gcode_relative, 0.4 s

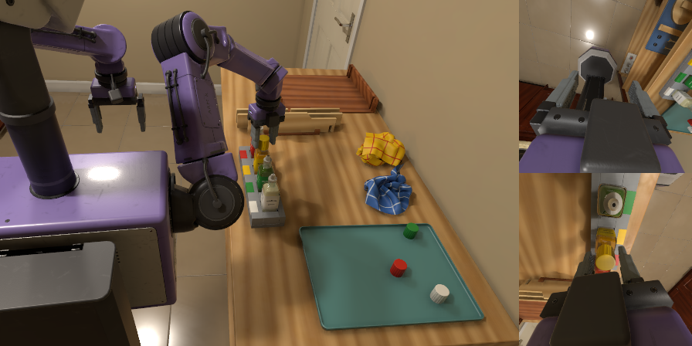R 459 -426 155, 0 0 -100, -26 96 0, 46. L 422 -41 249, 0 0 -100, 0 -100 0, 94. Base. Camera -415 -202 801, 74 -19 -65, -18 -98 8

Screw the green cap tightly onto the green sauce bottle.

T1 G91 G1 X0.2 Y-0.1 Z6.5 A0.0 B0.0 C0.0 S52.1
